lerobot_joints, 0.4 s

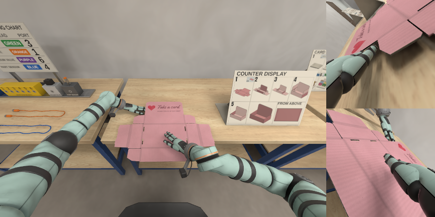R joints 34 43 -53 135 40 -84 80, 376 -51 866, 9 20 -98, 88 45 17, 25, tips 46 87 63, 23 121 82, 4 129 86. L joints 60 34 -36 47 120 -79 -49, 621 173 842, 4 -16 -99, -26 95 -17, 25, tips 46 -87 63, 23 -121 81, 4 -129 86. Torso joints 245. Base. Head 0 37. Camera 145 0 1374, 71 0 -70, 0 -100 0
{"right_j1.pos": 33.9, "right_j2.pos": 43.4, "right_j3.pos": -53.2, "right_j4.pos": 134.9, "right_j5.pos": 39.8, "right_j6.pos": -84.0, "right_j7.pos": 80.1, "right_grip.pos": 31, "right_thumb_x.pos": 46.4, "right_thumb_y.pos": 87.2, "right_thumb_z.pos": 62.6, "right_index_x.pos": 23.0, "right_index_y.pos": 120.5, "right_index_z.pos": 81.5, "right_middle_x.pos": 4.0, "right_middle_y.pos": 128.8, "right_middle_z.pos": 86.1, "left_j1.pos": 59.8, "left_j2.pos": 34.1, "left_j3.pos": -35.8, "left_j4.pos": 47.4, "left_j5.pos": 120.2, "left_j6.pos": -78.7, "left_j7.pos": -49.5, "left_grip.pos": 31, "left_thumb_x.pos": 46.2, "left_thumb_y.pos": -87.5, "left_thumb_z.pos": 62.6, "left_index_x.pos": 22.6, "left_index_y.pos": -120.6, "left_index_z.pos": 81.2, "left_middle_x.pos": 4.1, "left_middle_y.pos": -129.0, "left_middle_z.pos": 85.9, "t1.pos": 245.3, "forward.pos": 0.0, "left.pos": 0.0, "turn_left.pos": 0.0, "pan.pos": 0.1, "tilt.pos": 37.2}

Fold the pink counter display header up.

{"right_j1.pos": 29.3, "right_j2.pos": 35.7, "right_j3.pos": -55.3, "right_j4.pos": 128.0, "right_j5.pos": 26.0, "right_j6.pos": -82.0, "right_j7.pos": 85.1, "right_grip.pos": 31, "right_thumb_x.pos": 46.7, "right_thumb_y.pos": 87.4, "right_thumb_z.pos": 62.8, "right_index_x.pos": 23.2, "right_index_y.pos": 120.0, "right_index_z.pos": 82.0, "right_middle_x.pos": 3.9, "right_middle_y.pos": 128.1, "right_middle_z.pos": 86.5, "left_j1.pos": 59.8, "left_j2.pos": 34.1, "left_j3.pos": -35.8, "left_j4.pos": 47.4, "left_j5.pos": 120.2, "left_j6.pos": -78.7, "left_j7.pos": -49.5, "left_grip.pos": 30, "left_thumb_x.pos": 45.7, "left_thumb_y.pos": -87.8, "left_thumb_z.pos": 62.8, "left_index_x.pos": 22.6, "left_index_y.pos": -120.7, "left_index_z.pos": 81.1, "left_middle_x.pos": 3.9, "left_middle_y.pos": -128.2, "left_middle_z.pos": 85.7, "t1.pos": 245.4, "forward.pos": -0.1, "left.pos": 0.0, "turn_left.pos": 0.0, "pan.pos": 0.1, "tilt.pos": 37.2}
